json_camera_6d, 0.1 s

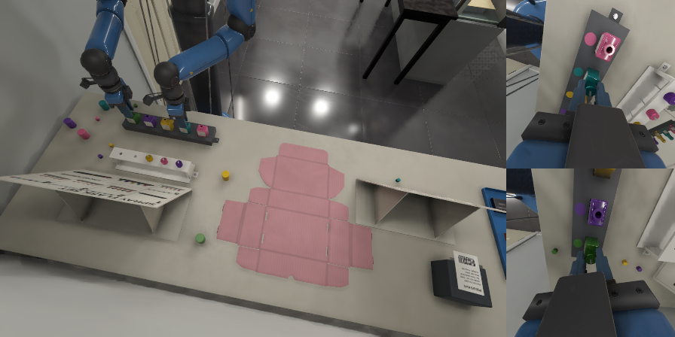R -481 -221 895, -5 44 90, 15 89 -43, 22. L -269 -180 891, -6 44 90, 3 90 -44, 21. Base. Camera 827, 6 -44 -90
{"right": {"position": [-0.481, -0.221, 0.895], "rotation": [0.988, -0.110, 0.112, 0.147, 0.893, -0.426], "gripper": 0.022}, "left": {"position": [-0.269, -0.180, 0.891], "rotation": [0.998, 0.002, 0.066, 0.027, 0.900, -0.436], "gripper": 0.021}, "base": [0.000, 0.000, 0.000]}

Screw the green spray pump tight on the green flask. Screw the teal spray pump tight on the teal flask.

{"right": {"position": [-0.481, -0.221, 0.895], "rotation": [0.935, 0.337, -0.110, -0.350, 0.833, -0.428], "gripper": 0.013}, "left": {"position": [-0.269, -0.180, 0.891], "rotation": [0.884, 0.441, -0.156, -0.464, 0.784, -0.411], "gripper": 0.012}, "base": [0.000, 0.000, 0.000]}
